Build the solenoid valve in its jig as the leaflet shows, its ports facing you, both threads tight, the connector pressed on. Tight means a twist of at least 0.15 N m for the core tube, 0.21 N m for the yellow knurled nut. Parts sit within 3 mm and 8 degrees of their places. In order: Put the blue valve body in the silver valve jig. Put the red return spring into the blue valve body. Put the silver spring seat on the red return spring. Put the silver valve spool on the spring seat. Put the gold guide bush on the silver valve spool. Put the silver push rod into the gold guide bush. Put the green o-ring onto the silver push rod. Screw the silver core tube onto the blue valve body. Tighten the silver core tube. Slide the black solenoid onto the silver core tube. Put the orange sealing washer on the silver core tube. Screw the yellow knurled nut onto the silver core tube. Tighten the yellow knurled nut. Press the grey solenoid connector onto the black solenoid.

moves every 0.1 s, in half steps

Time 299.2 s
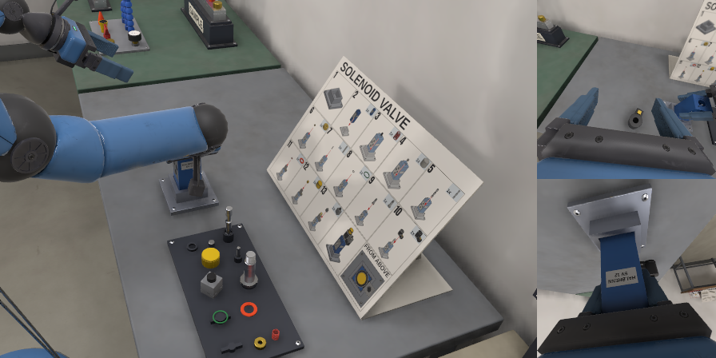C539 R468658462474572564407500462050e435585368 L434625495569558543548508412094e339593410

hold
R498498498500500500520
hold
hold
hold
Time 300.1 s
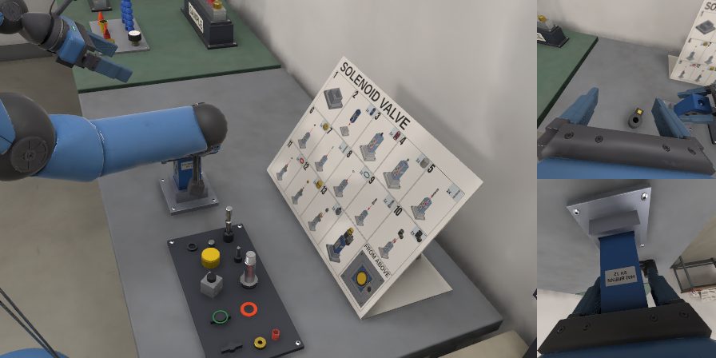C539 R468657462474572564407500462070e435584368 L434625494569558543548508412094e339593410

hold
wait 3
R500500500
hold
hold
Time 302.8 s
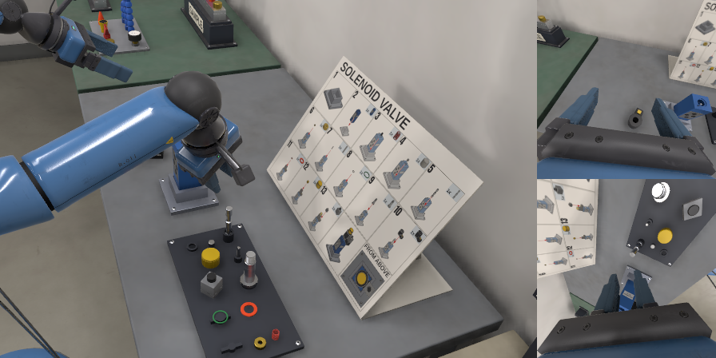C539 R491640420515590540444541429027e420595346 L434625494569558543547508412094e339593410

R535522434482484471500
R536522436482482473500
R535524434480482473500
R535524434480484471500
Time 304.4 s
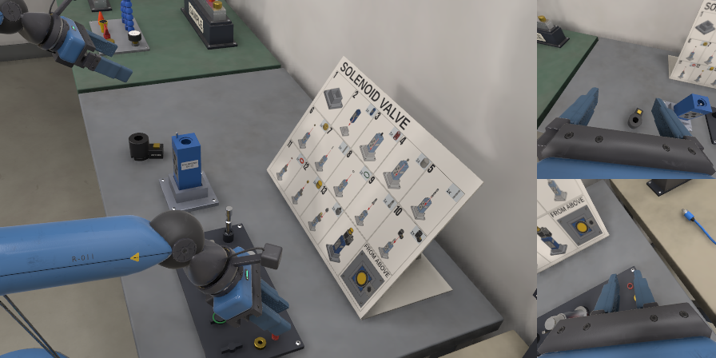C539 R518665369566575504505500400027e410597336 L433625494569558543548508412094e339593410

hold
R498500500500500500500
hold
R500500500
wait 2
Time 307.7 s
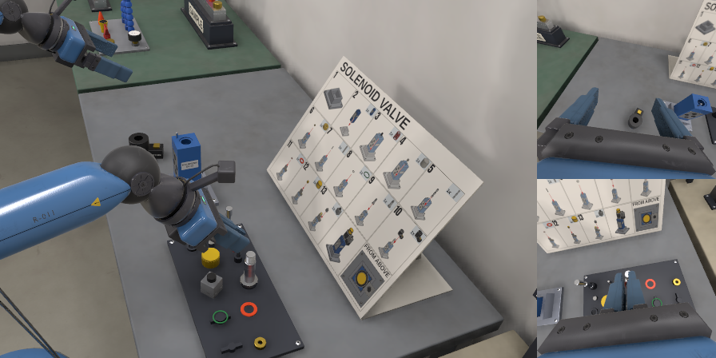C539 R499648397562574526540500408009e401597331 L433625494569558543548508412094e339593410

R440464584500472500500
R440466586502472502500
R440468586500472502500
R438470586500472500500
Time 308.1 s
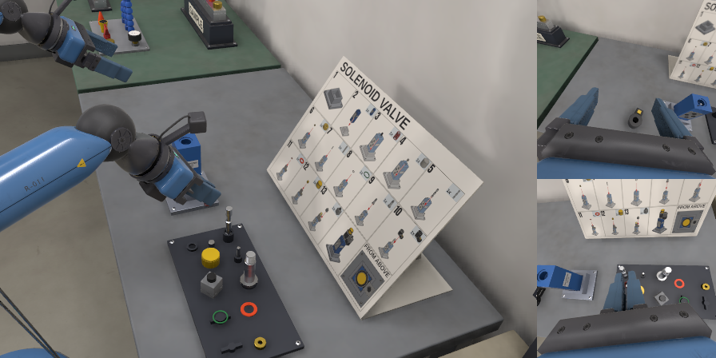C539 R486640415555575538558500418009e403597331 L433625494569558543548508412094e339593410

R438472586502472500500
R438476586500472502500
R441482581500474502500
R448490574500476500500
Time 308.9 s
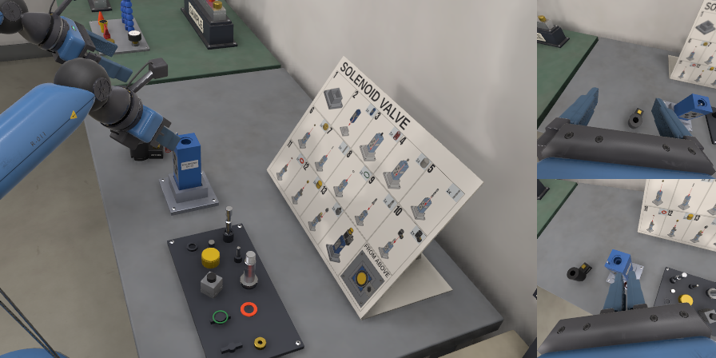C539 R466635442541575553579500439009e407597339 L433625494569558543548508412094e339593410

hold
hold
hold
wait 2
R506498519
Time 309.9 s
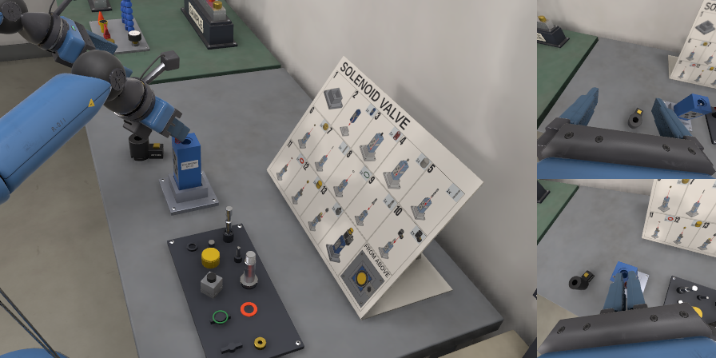C539 R470636452541575553579500439009e412595349 L433625494569558543548508412094e339593410

R514520538
R508516519
R503512504
R500510498
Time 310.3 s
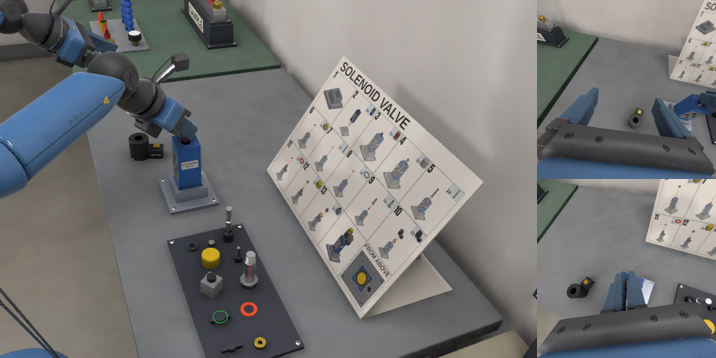C539 R473640457541575553579500439009e414594354 L434625494569558543548508412094e339593410

R500508498
R500504500
R500502500
hold
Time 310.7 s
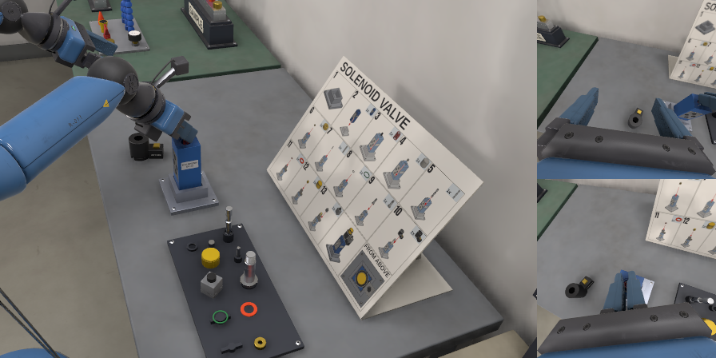C539 R473641457541575553579500439009e414594354 L433625494569558543548508412094e339593410

hold
R500500500502500500510
R500500500502500500504
hold
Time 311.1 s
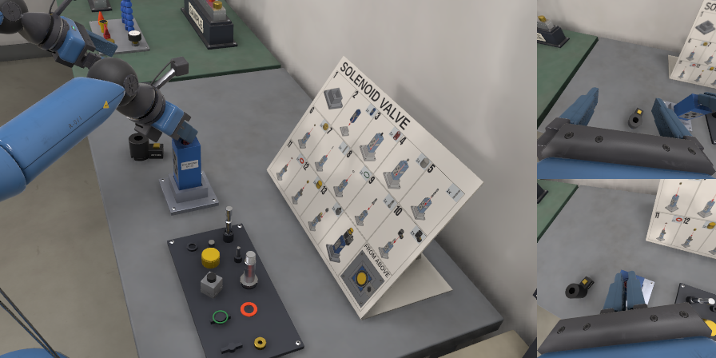C539 R473642457541574553579500439009e414594353 L433625494569558543548508412094e339593410

hold
hold
R496500501500500500500
hold
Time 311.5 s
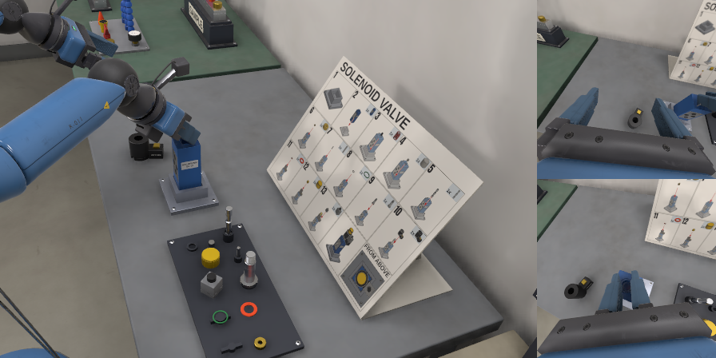C539 R473641456541574553579500439019e414594353 L434625494569558543547508412094e339593410

hold
hold
hold
hold
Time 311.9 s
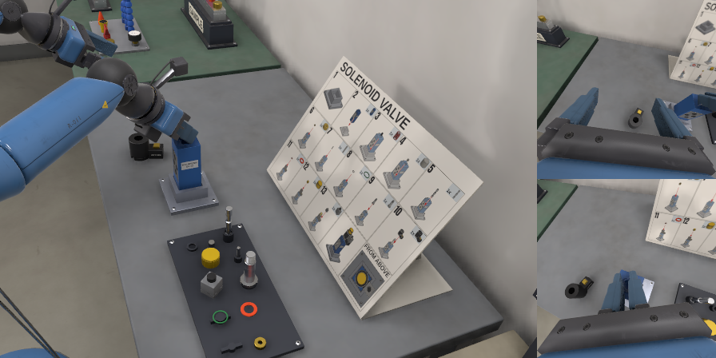C539 R473642457541574553579500439013e414594353 L433625494569558543548508412094e339593410

hold
R500482500
R500466498500500500504
R505466487498506500500
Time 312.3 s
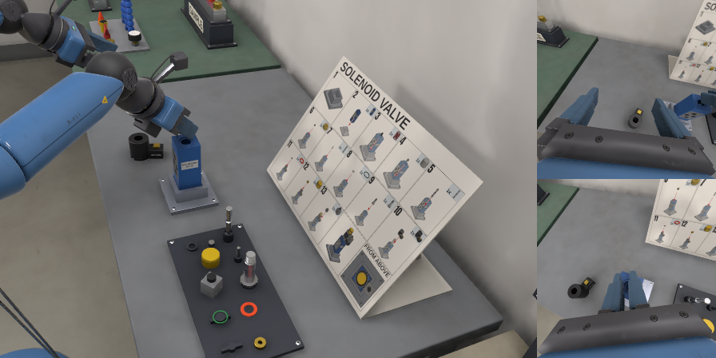C539 R473638457541574553579500439013e414594353 L433625494569558543548508412094e339593410

R512480471498514500500
R523500452500522500500
R530518435498526502500
R532532426498530502500
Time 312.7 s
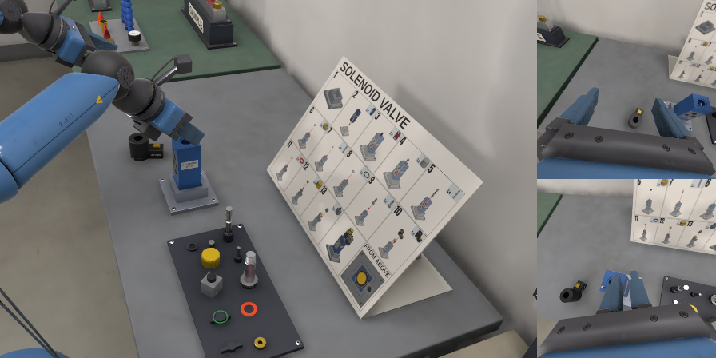C539 R477637447548575546569500428017e412595349 L433625494569558543548508412094e339593410

R531544424498532500500
R532552426498534500500
R530556429498534502500
R527560433498532502500
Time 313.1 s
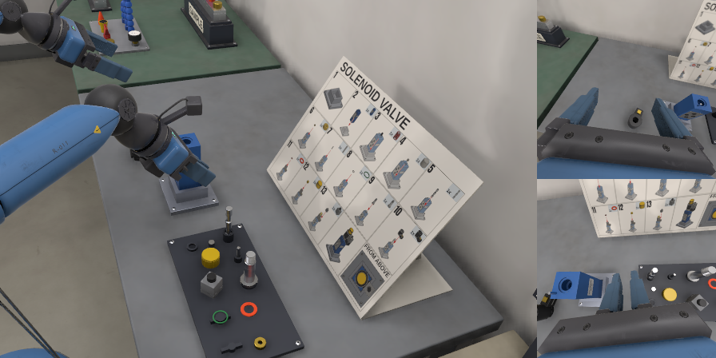C539 R484648430556576532549500413017e410596343 L433625494569558543548508412094e339593410

R524564440498532502500
R520564449498530502500
R515560462498526500500
R510546478498520500500
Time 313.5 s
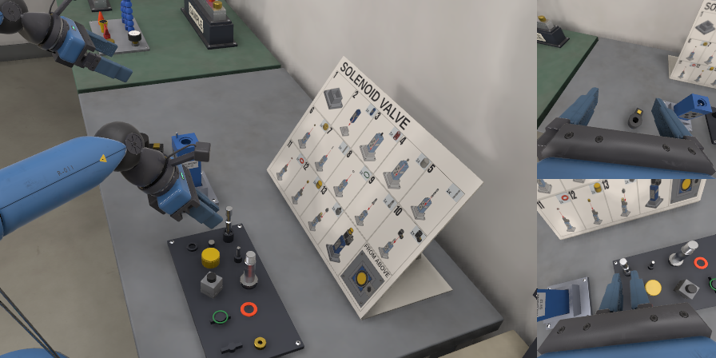C539 R489662419561577518528500404017e411596343 L433625494569558543548508412094e339593410

R504530491500512500500
R499514496500506500500
hold
hold
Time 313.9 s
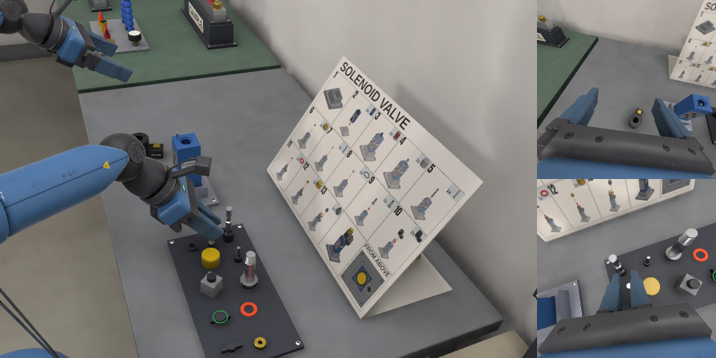C539 R489666418562577514522500403017e412596345 L433625494569558543548508412094e339593410

hold
hold
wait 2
R502510500
R502520498
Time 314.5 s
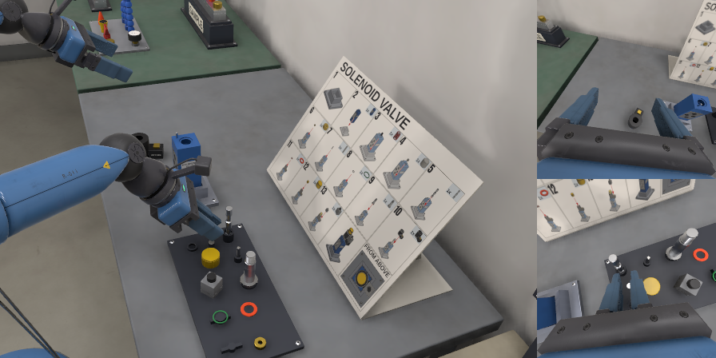C539 R489667418562577514523500403017e412596345 L433625494569558543548508412094e339593410

R500522498
R500518498
R500516500
R500514500
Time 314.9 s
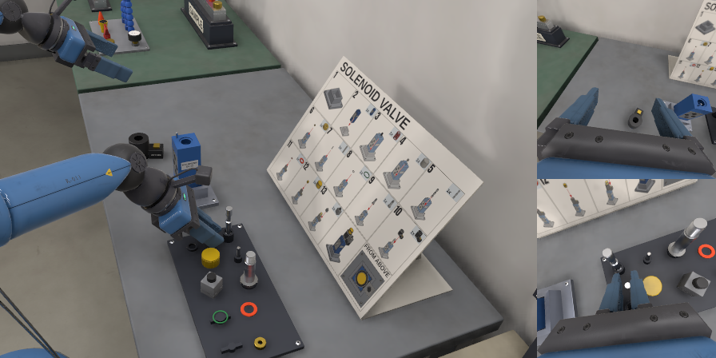C539 R489672417562577514522500403017e413596347 L433625494569558543548508412094e339593410

R500508500
hold
hold
R500498500500500500482
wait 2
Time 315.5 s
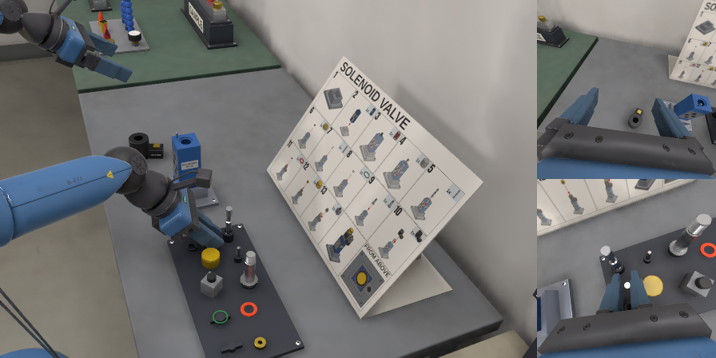C539 R489673417562577514523500403017e413595347 L433625494569558543548508412094e339593410

hold
hold
hold
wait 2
R498484500
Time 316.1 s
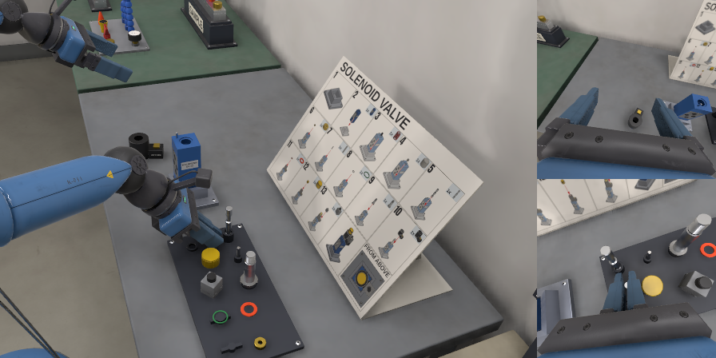C539 R489673417562577514523500403010e413595347 L433625494569558543548508412094e339593410

R496464503
R488446511
R478434521
R468428533
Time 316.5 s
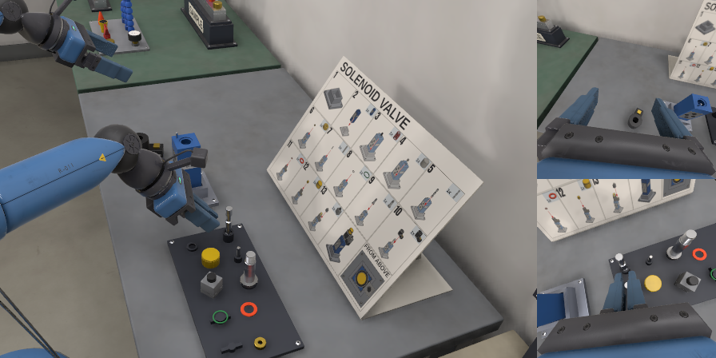C539 R487662420562577514523500403010e411596345 L434625494569558543548508412094e339593410

R461426539500502500500
R458426543
R458430545
R460438543
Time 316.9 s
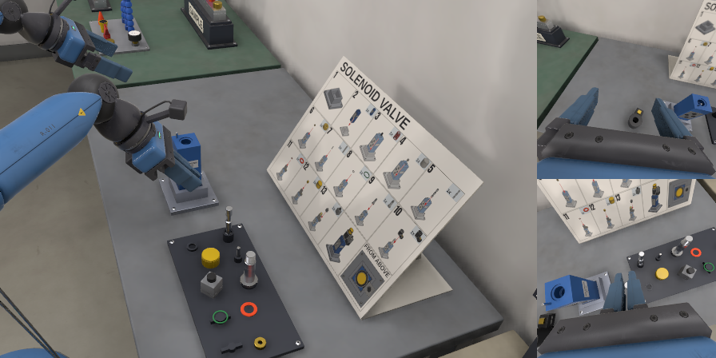C539 R477646429562577514522500402010e410596347 L433625494569558543548508412094e339593410

R462448536
R473462526
R485476517
R493490507
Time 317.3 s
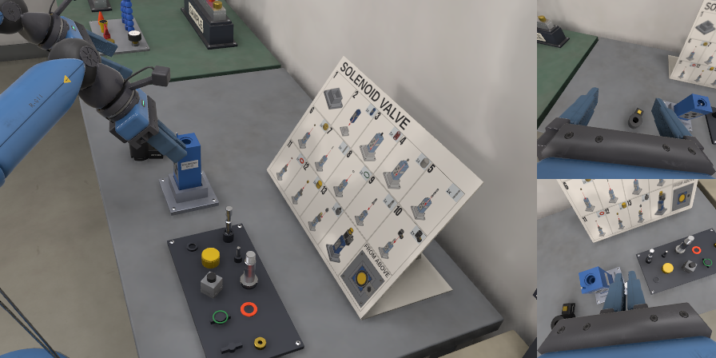C539 R471637435562577514522500402010e410595351 L433625494569558543548508412094e339593410

R498496502
hold
hold
R500500500500502500500
hold
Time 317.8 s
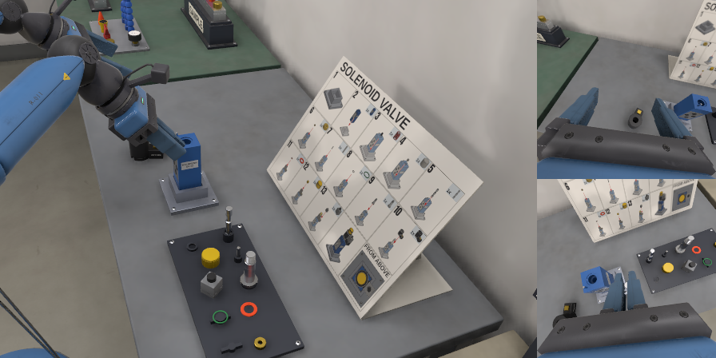C539 R471636435562578513521500402010e411595352 L433625494569558543548508412094e339593410

hold
R501498516
R503498534
R506498548
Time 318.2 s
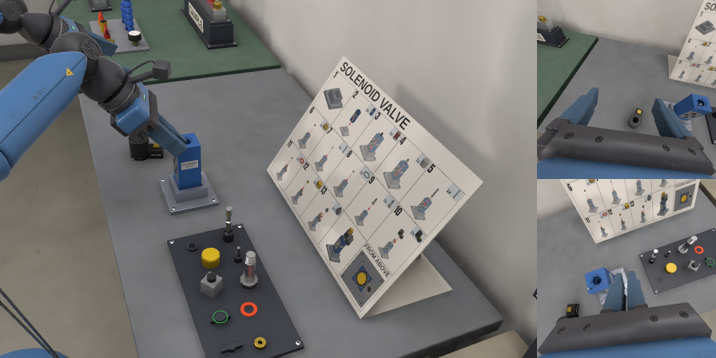C539 R471636439562577513521500402010e411594355 L433625494569558543548508412094e339593410

R507500554
R505504556
R505508552
R505514544
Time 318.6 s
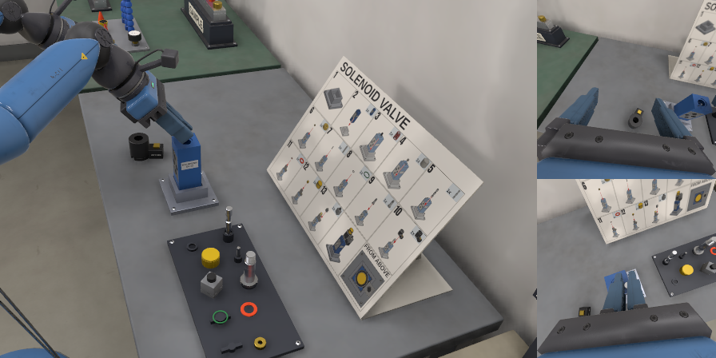C539 R473637451562577513521499402010e414590367 L433625494569558543548508412094e339593410

R504518532
R501518516
R501514504
R500508500
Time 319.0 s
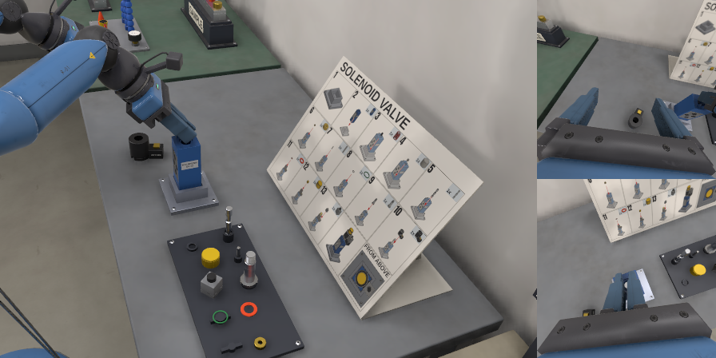C539 R474641455562577513521500402010e415588371 L433625494569558543548508412094e339593410

hold
hold
R500500500500500500510
R500500500500500500504
hold
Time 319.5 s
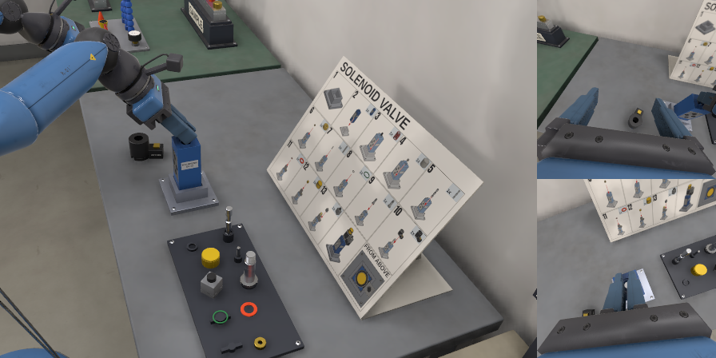C539 R474642455562577513521500402015e415588371 L433625494569558543548508412094e339593410

hold
hold
hold
hold
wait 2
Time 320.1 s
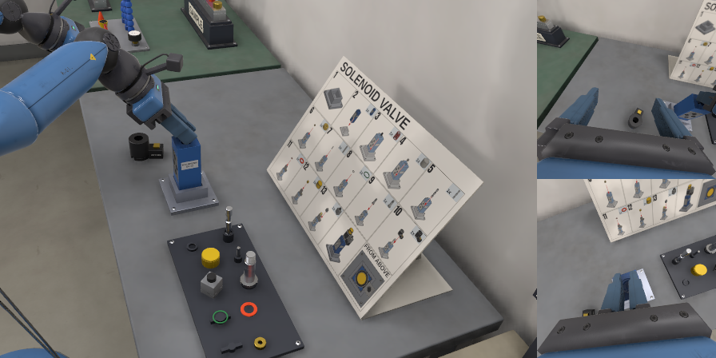C539 R474642455562577513521500402014e415588371 L433625494569558543548508412094e339593410

R500482498
R502466498500500500514
R508466488
R517476474
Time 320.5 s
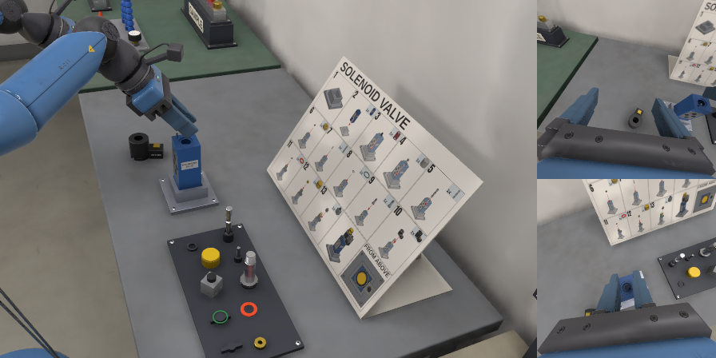C539 R475636454562578513521500402028e415589370 L433625494569558543548508412094e339593410

R530494457
R539512443
R546524434
R549532431500498498500
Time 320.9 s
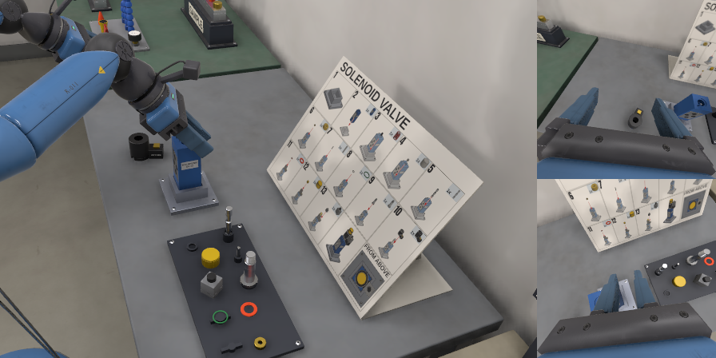C539 R484639441562578513521500402028e416592361 L433625494569558543547508412094e339593410

R549536431
R545538432
R541536439502500498500
R536532448
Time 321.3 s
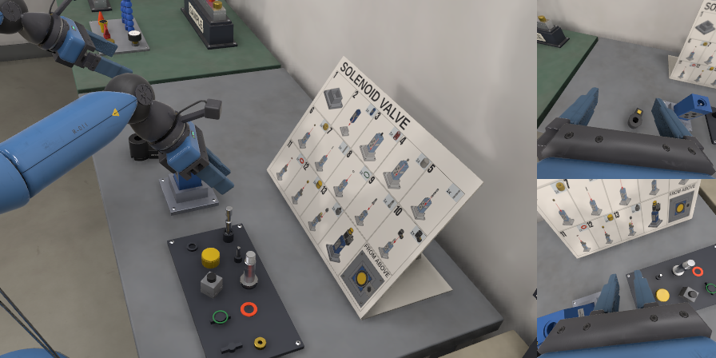C539 R493647427562577514522500402028e415595351 L433625494569558543547508412094e339593410

R525522462
R516514476
hold
R502502498
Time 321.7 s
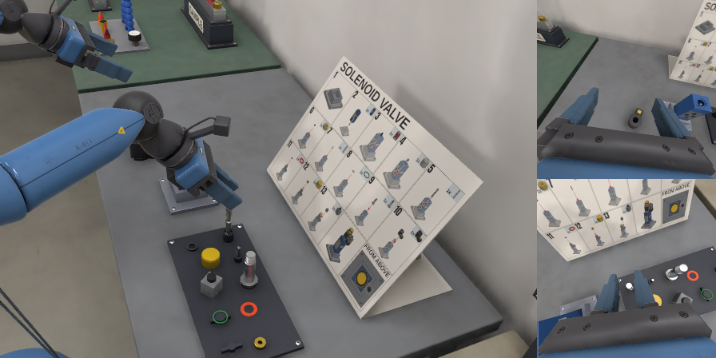C539 R496650422563577514522500402028e415595348 L433625494569558543548508412094e339593410

hold
R500500500500498500500
hold
hold
hold
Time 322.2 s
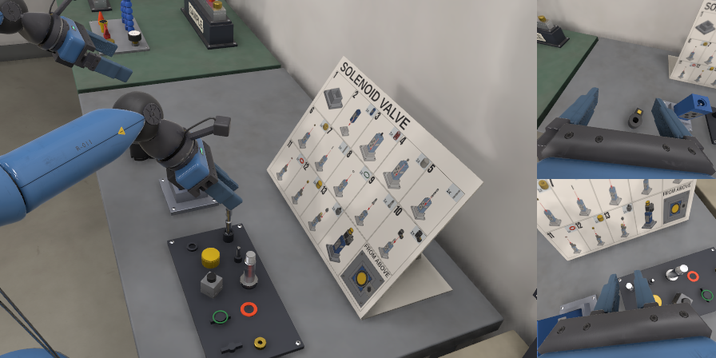C539 R496650422562577515523500403028e415595348 L433625494569558543548508412094e339593410

R500510500
R500522498
R500524498
R500520500
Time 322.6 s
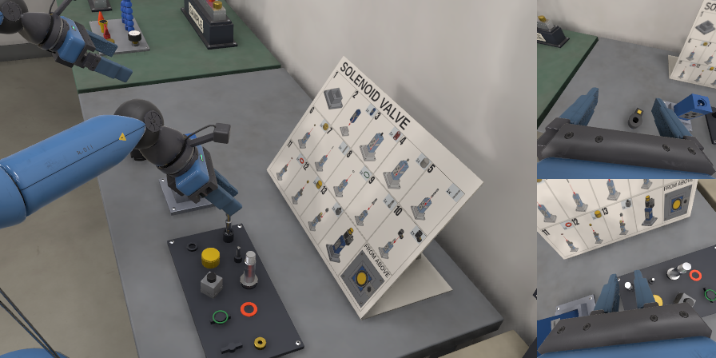C539 R496654422562577515523500403028e415595348 L433625494569558543548508412094e339593410

R500518500
R500518500
hold
hold
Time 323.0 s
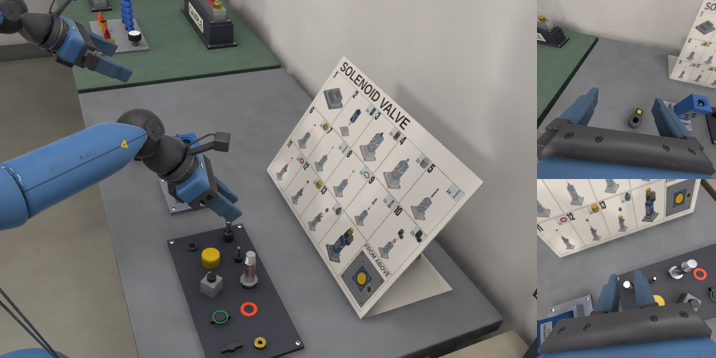C539 R497657422562577515523500403028e415595349 L433625494569558543548508412094e339593410

hold
R498500500500500500472
hold
R500500500
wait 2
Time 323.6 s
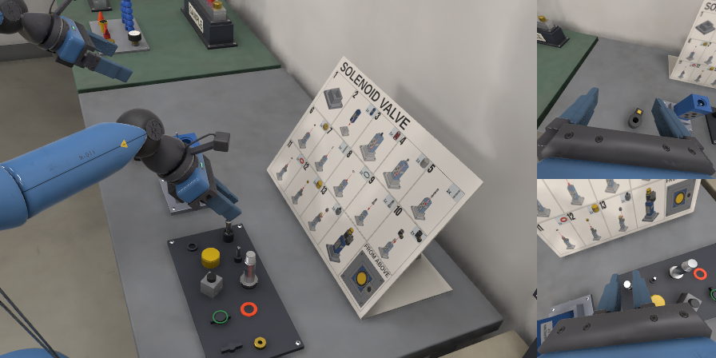C539 R496657422562577515523500403015e415595349 L433625494569558543548508412094e339593410

hold
hold
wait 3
R500492500
R500482500
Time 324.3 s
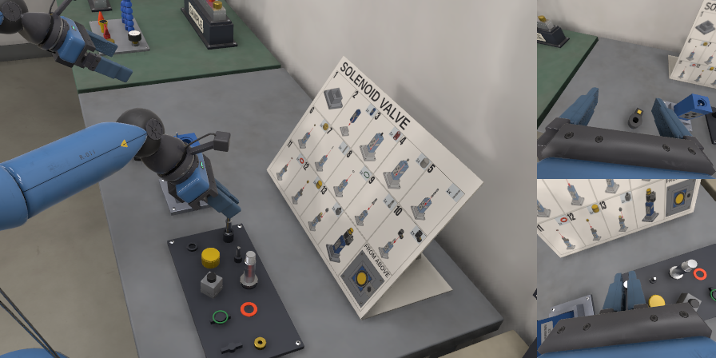C539 R497657422562577515523500403010e415595349 L433625494569558543548508412094e339593410

R500476498
R498470500
R485452507
R468436515
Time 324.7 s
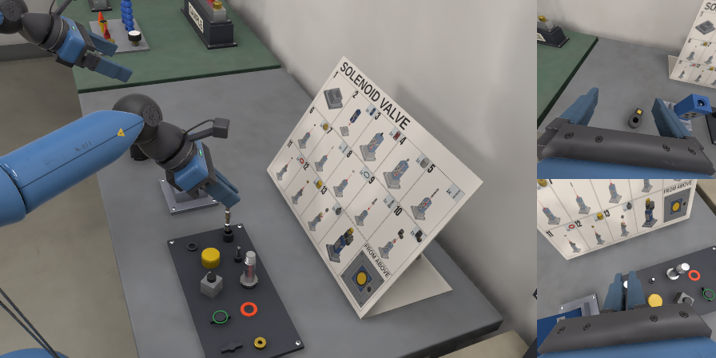C539 R495649423562577515523500403010e414595348 L434625494569558543548508412094e339593410

R449428523500502500500
R435426532
R428430537
R424434538500502500500
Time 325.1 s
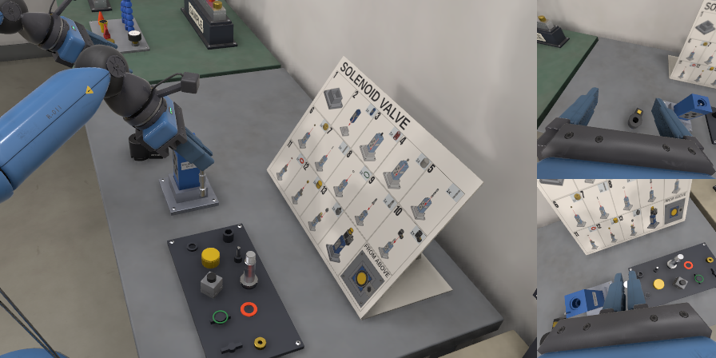C539 R482633429563577514522500402010e412595348 L433625494569558543548508412094e339593410

R428440535
R433448534
R450462525
R467476517
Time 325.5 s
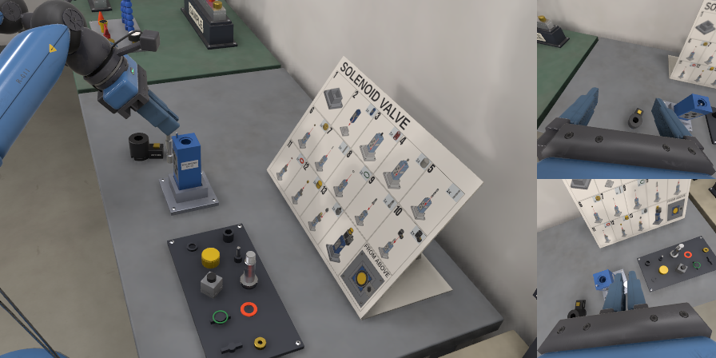C539 R468622436563577514521500402010e410595352 L433625494569558543548508412094e339593410

R484488509
hold
hold
hold
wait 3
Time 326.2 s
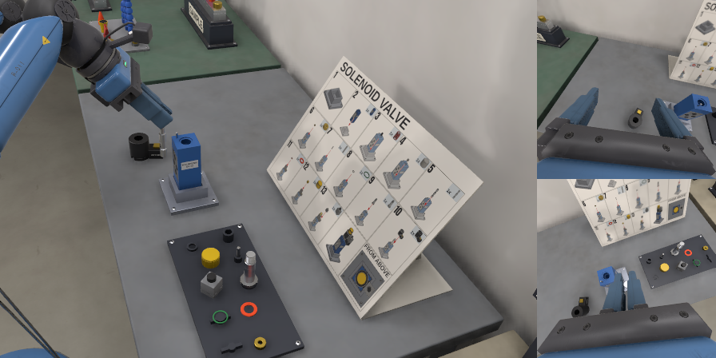C539 R466621437563577514521500402010e410595353 L433625494569558543548508412094e339593410

R507498515
R513498532
R517498543
R520500549
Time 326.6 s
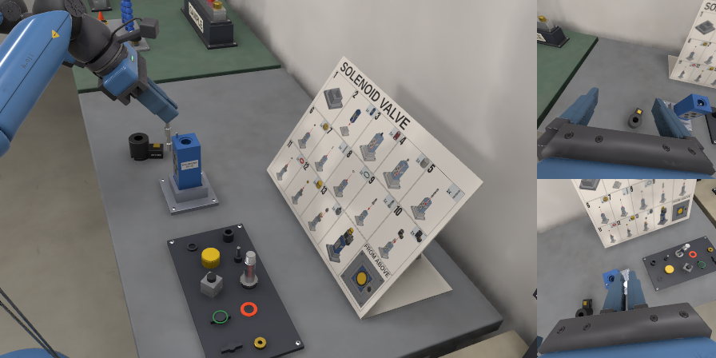C539 R468621443563577514521500402010e412593359 L433625494569558543548508412094e339593410

R521502551500500500500
R518506549
R515514542
R510520531
